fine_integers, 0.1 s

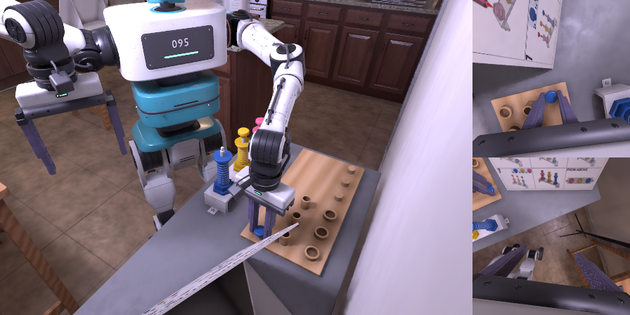R 393 -299 247, 0 0 -100, 0 -100 0, 128. L 581 18 30, 0 0 -100, -91 -42 0, 30. Base. Camera 960 -245 626, -69 36 -62, 46 89 0
39296,-29898,24707,-31416,21,-6,12800,58097,1835,2977,26420,-16947,40,3035,0,0,0

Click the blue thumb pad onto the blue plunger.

39290,-29897,24710,-31416,20,-8,12800,57391,1725,5247,26425,-16938,53,48,-7,-1,3
